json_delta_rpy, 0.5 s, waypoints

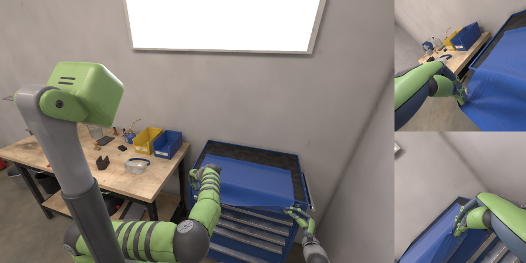R 533 -474 995, 69 69 -21, 72 -68 14, 0, tips 13 32 147, 24 44 144, 5 44 144. L 535 4 995, 7 12 -99, -50 -86 -14, 0, tips 10 -33 146, 21 -40 142, 8 -47 147. Camera -174 -262 1761, 83 29 -48, 33 -94 -1

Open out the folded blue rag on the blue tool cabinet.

{"right": {"position": {"x": 0.1, "y": 0.1, "z": 0.1}, "thumb": {"thumb_x": 4.7, "thumb_y": 29.7, "thumb_z": -4.3}, "index": {"index_x": -5.3, "index_y": -17.0, "index_z": -9.1}, "middle": {"middle_x": 0.3, "middle_y": -10.1, "middle_z": -5.9}}, "left": {"position": {"x": -0.1, "y": 0.0, "z": 0.2}, "thumb": {"thumb_x": 6.8, "thumb_y": -30.1, "thumb_z": -3.9}, "index": {"index_x": -2.9, "index_y": 14.5, "index_z": -8.5}, "middle": {"middle_x": -2.9, "middle_y": 16.1, "middle_z": -9.1}}}
